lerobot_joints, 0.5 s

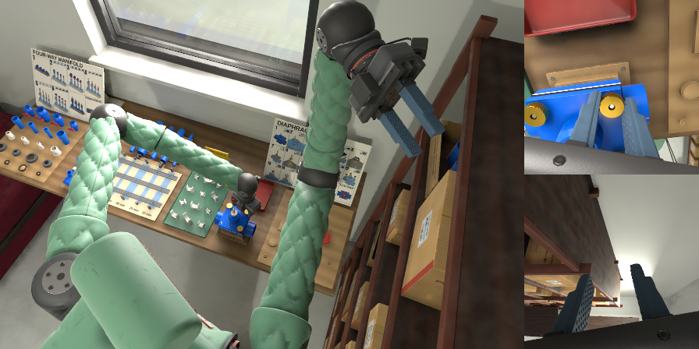R joints 87 -10 -2 105 40 90 73, 423 -305 1091, -63 -76 -13, 4 -19 98, 40. L joints 87 35 -120 109 -105 61 -117, 661 107 112, 0 0 -100, -28 -96 0, 24. Torso joints 838. Base. Camera 46 -250 1482, 49 23 -84, 44 -90 1
{"right_j1.pos": 86.8, "right_j2.pos": -9.7, "right_j3.pos": -1.9, "right_j4.pos": 105.2, "right_j5.pos": 39.9, "right_j6.pos": 89.5, "right_j7.pos": 72.8, "right_grip.pos": 37, "left_j1.pos": 86.7, "left_j2.pos": 34.7, "left_j3.pos": -119.7, "left_j4.pos": 109.1, "left_j5.pos": -104.9, "left_j6.pos": 61.2, "left_j7.pos": -116.9, "left_grip.pos": 22, "t1.pos": 838.3, "forward.pos": 0.0, "left.pos": 0.0, "turn_left.pos": 0.0}

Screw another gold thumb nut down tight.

{"right_j1.pos": 86.7, "right_j2.pos": -9.7, "right_j3.pos": -2.0, "right_j4.pos": 105.4, "right_j5.pos": 39.9, "right_j6.pos": 89.5, "right_j7.pos": 72.7, "right_grip.pos": 37, "left_j1.pos": 88.9, "left_j2.pos": 33.6, "left_j3.pos": -122.8, "left_j4.pos": 109.1, "left_j5.pos": -103.7, "left_j6.pos": 58.8, "left_j7.pos": -152.1, "left_grip.pos": 14, "t1.pos": 839.8, "forward.pos": 0.0, "left.pos": 0.0, "turn_left.pos": 0.0}
